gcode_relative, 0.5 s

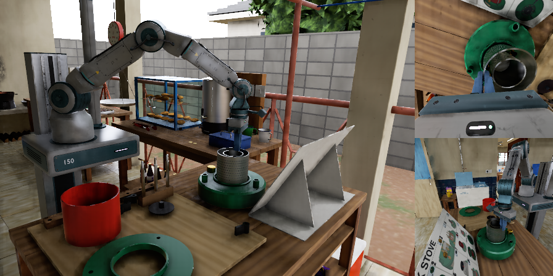R 516 420 963, 0 0 -100, 38 -93 0, 3. Camera 1156 -418 1279, -67 70 -26, 72 69 2

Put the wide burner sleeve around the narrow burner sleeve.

G91 G1 X0.2 Y-0.4 Z-5.5 A0.0 B0.0 C0.0 S17.9
